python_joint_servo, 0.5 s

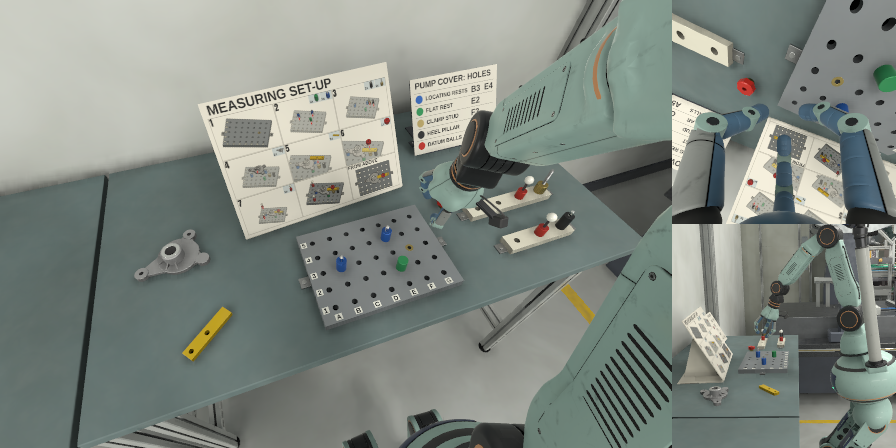R joints 20 2 129 12 18 -113, 402 -148 123, 38 -12 -92, 13 99 -8, 39, tips 0 -27 146, 24 14 146, -24 14 146. Torso joints 262. Base. Head -18 52. Camera 45 187 624, 59 -19 -79, -31 -95 0
arm.servo_j([0.357, 0.028, 2.253, 0.206, 0.319, -1.978])
arm.gripper.move(0.039)
arm.move_thumb(0.000, -0.027, 0.146)
arm.move_index(0.024, 0.014, 0.146)
arm.move_middle(-0.024, 0.014, 0.146)
torso.move(0.262)
base.move(0.000, 0.000, 0.000)
head.move(-0.311, 0.907)

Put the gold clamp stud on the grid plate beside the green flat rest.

arm.servo_j([0.599, 0.206, 1.988, 0.206, 0.451, -2.096])
arm.move_thumb(0.000, -0.028, 0.146)
arm.move_index(0.023, 0.013, 0.146)
head.move(-0.308, 0.907)
